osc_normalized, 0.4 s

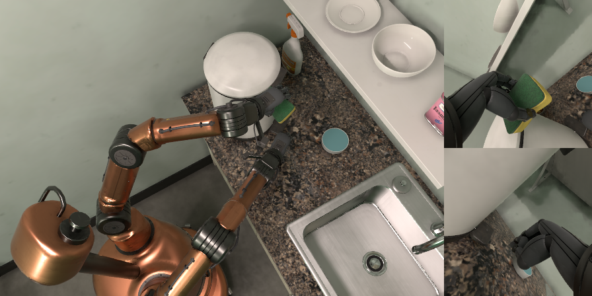R 667 145 114, 42 27 -87, 77 40 50, 0, tips 18 37 68, 14 41 105, 5 36 62, -9 34 56. L 633 144 407, 34 18 -92, -91 -17 -37, 49, tips 13 -7 105, 17 -68 106, 3 -68 105, -11 -65 102. Camera 327 -276 1354, 10 37 -92, 88 -47 -10

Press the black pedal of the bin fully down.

[0.173, 0.382, -0.194, 0.045, -0.078, 0.058, 1.00, 0.000, 0.000, 0.000, 0.000, 0.000, 0.000, 0.000, 0.000, 0.000, 0.000, 0.000, 0.000, 0.000, 0.006, 0.006, 0.000, 0.000, 0.000, 0.16, 0.006, -0.006, 0.000, 0.000, 0.000, 0.000, 0.000, 0.000, 0.000, 0.000, 0.000, 0.000]
